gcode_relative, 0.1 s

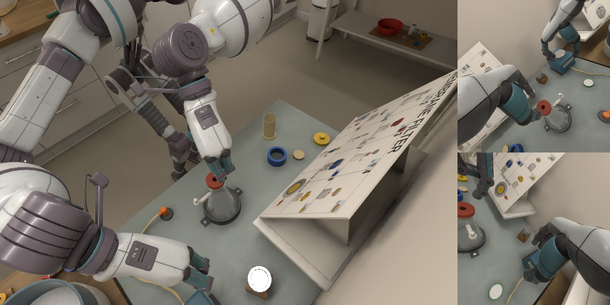R 667 -626 1006, -1 0 -100, 95 31 -1, 69, tips 21 13 153, 30 103 155, 6 103 155. L 624 -412 1049, 0 0 -100, -86 50 0, 18, tips 22 -32 153, 23 -86 155, 9 -54 93. Camera 848 -641 1525, -37 47 -80, 86 51 -9

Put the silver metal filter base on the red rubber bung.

T1 G91 G1 X9.5 Y4.0 Z0.1 A-0.2 B-0.3 C-0.8 S69.0
T2 G91 G1 X6.9 Y12.7 Z0.5 A0.1 B0.0 C-0.8 S32.0
T2 M100 (thumb) 0.0 3.5 0.0
T2 M100 (index) -0.3 -2.7 0.3
